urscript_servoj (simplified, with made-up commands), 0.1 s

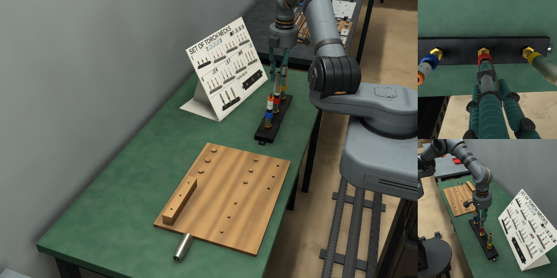R joints -5 67 50 73 -18 67 -123, 429 -388 173, 0 0 -100, 68 -74 0, 27. Torso joints 871. Base. Camera 167 1010 892, 29 -76 -58, -93 -36 0
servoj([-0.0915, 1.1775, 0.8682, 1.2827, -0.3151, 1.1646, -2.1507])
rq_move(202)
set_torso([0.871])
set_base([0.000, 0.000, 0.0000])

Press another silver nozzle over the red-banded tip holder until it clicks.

servoj([-0.1012, 1.1887, 0.8967, 1.2881, -0.3011, 1.1208, -2.1376])
rq_move(254)
set_base([0.000, 0.000, -0.0001])
